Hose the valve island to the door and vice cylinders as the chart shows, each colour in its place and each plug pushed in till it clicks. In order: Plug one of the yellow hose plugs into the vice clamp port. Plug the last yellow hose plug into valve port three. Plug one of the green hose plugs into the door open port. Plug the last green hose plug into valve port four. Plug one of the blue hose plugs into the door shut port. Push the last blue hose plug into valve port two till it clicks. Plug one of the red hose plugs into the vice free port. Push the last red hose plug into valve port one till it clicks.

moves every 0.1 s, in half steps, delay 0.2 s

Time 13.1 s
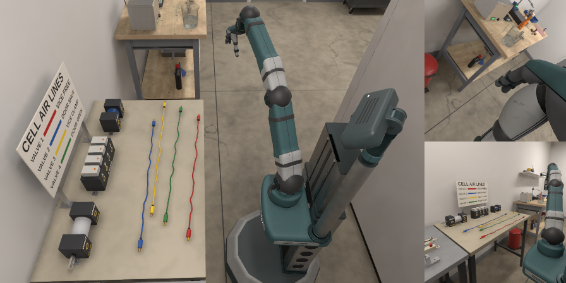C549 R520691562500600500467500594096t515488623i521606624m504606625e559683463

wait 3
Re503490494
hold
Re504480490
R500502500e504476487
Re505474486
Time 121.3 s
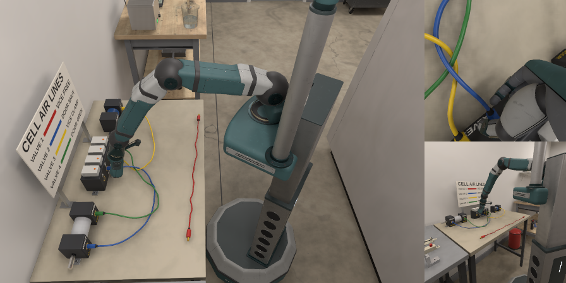C549 R390765439457571555501562421015t515526624i515568625m506544574e464639437

R546450517496510507500
R566446538495516512500
R577454555494522513500
R578468565494526513500
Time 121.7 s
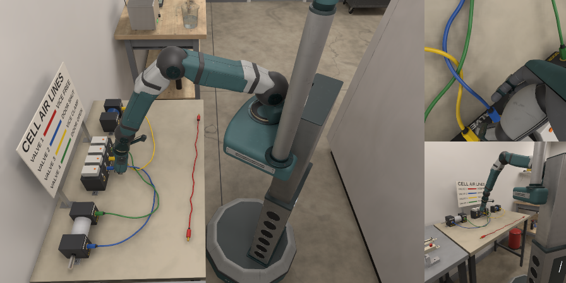C549 R398756441457571556495560420025t515520624i515575625m506544574e467629438

R576478571492530515500
R573482574492530515500
R573488577492532515500
R572492578494532516500
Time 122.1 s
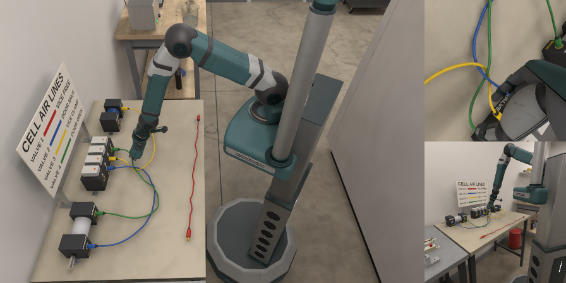C549 R415749455461569560473554420025t515519624i515575625m506544574e473615445

R571494577494532516500
R568496577494534516500
R566498576495534517500
R565498577497532516500
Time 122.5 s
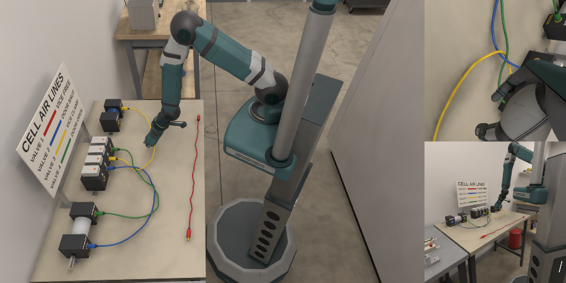C549 R430747471468569565448545427025t515519624i515575625m506544574e477610455

R563500573497532516500
R562502572497534516500
R562504572497534516500
R562506572497534516500
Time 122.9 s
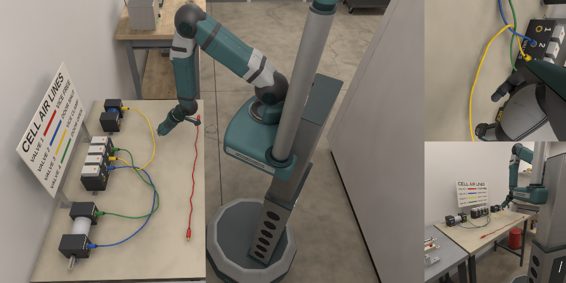C549 R444747486476568569427534441025t515519624i515575625m506544574e479611466

R560508570498534517500
R559510569499532516500
R560512568499532516500
R560516568501534517500
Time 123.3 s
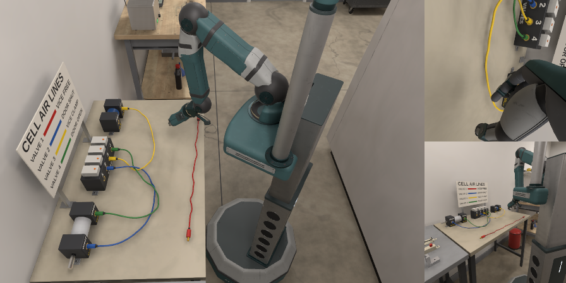C549 R457749501486568572411523461025t515519624i515575625m506544574e481615479

R560524568501534517500
R560532568501534517500
R556546564501532517500
R551560557502528515500
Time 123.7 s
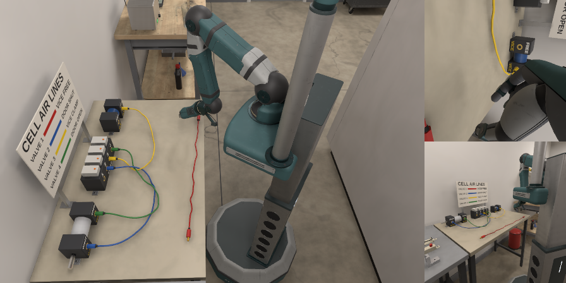C549 R469753515496567574402511485025t515519624i515575625m506544574e484624493

R534558536503518508500
R516544518500508503500
R506524505
hold
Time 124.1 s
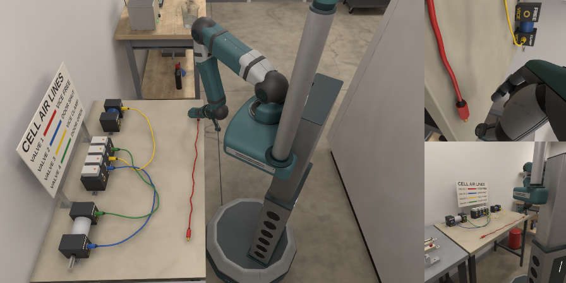C549 R478764525502566575400501502025t515519624i515575625m506544574e488640506

hold
hold
R500512500t501505500i500496500
R500526500
R500530503501500501500t500504500i500495500
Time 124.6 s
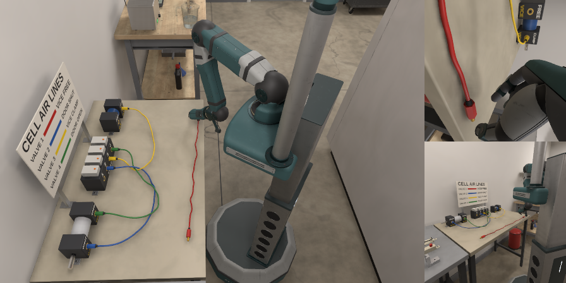C549 R479766525503567575400502503025t515519624i515575625m506544574e489643507

R501530501t500503500i500496500
R500522500500500500500t500503500i500496500
R500514500i500495500
R500508500t500503500
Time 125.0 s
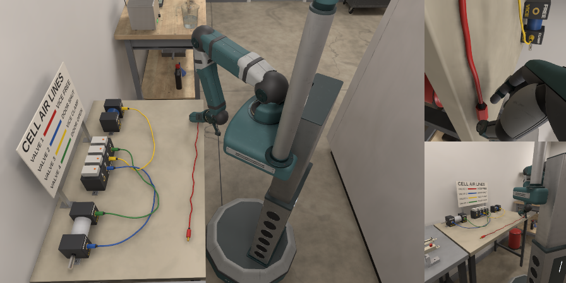C549 R479772526503566575400501503018t515524624i516570625m506544574e488650508

Rt500503500i500495500
Rt500503500i500495500
Rt500498500i500495500
Ri500494500
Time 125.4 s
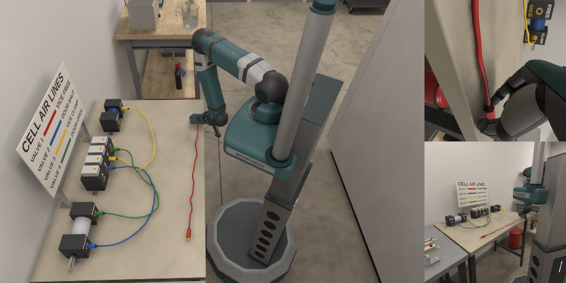C549 R479774526503566575400501503013t516527624i515566626m506544574e488652508

Ri500494500
Ri501494500
Ri501493500
Ri501493499
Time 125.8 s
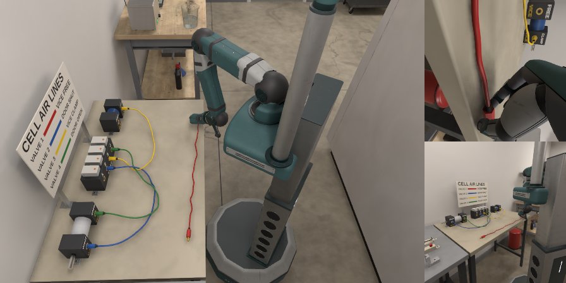C549 R479774526503566575400501503011t515526624i515560626m506544574e488651508

Ri501493499
Rt501509499i502490497m500500499
Rt501518496i503484493m500500497
R500496500t502527492i505476488
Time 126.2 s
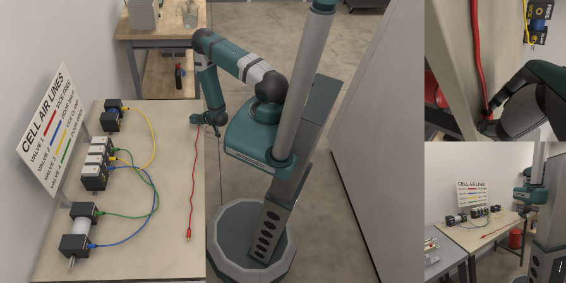C549 R479774526503566575400501503010t515525624i516555626m506544574e488651508

R499478499501498499500t502526491i505475487m500500497
R491456498503494494500t502524492i504478490m500500497
R476442494507486490500t502516496i503486495m500500497
R464440492510478482500t502513497i502488496m500500497
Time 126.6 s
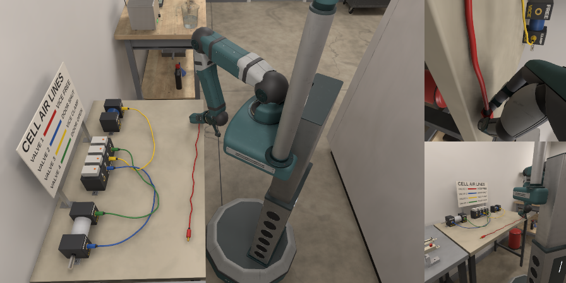C549 R479772526503566575400502502006t515527624i516553625m506544571e488649507

R458452489513474479500t502512497m500500497
R457466488513472479500t502513497i501485494m500500497
R457478488513472479500m500500497
R456484490515472481500t502512497i502486495m500500497
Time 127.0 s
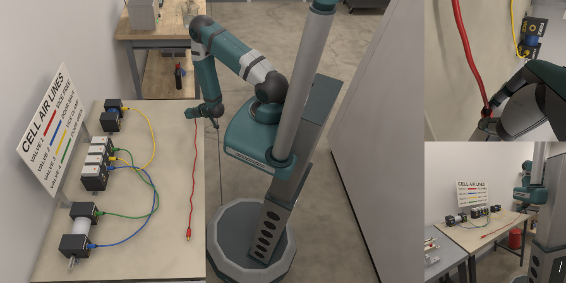C549 R472760524498560580402513488006t515528624i517554626m506544568e486635502

R456488490515472481500i502487495
R457492488515472481500m500501498
R457496488515472481500t502513497
R456496490513472482500
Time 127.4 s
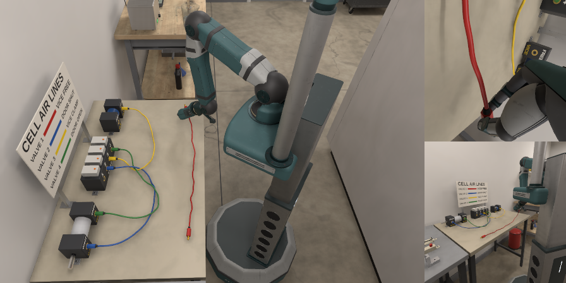C549 R462756522489552585409530470007t515527624i516554626m506544564e483629495

R454498488513472482500
R455500487515472481500
R457502488516472482500
R454502488515472484500
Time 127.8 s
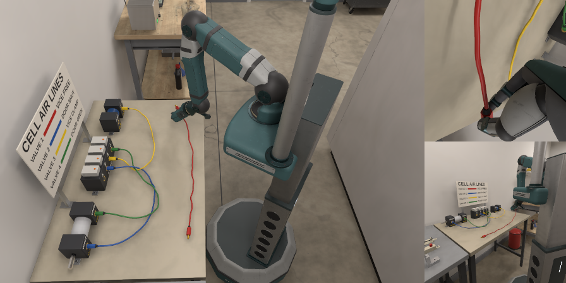C549 R452755520478545587423546457007t515527624i517554626m506545563e481627490

R454504488515472484500
R454504488516472482500
R454504488518472484500t503515496
R454504488516472485500
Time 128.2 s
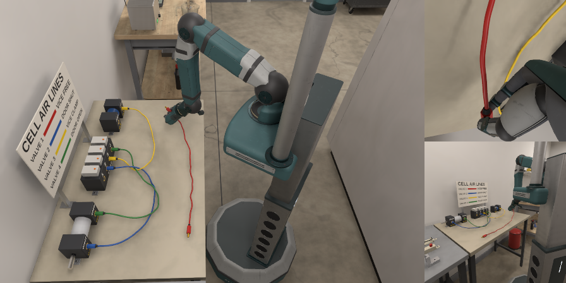C549 R442755517465538586440561449007t515527624i517554626m506545563e478627486

R454504488516472485500t502513496i501488495
R451504488518472484500t502514496i502486494
R450506490518470484500t501512497i501487495
R450506490516472485500t501513497i502486495
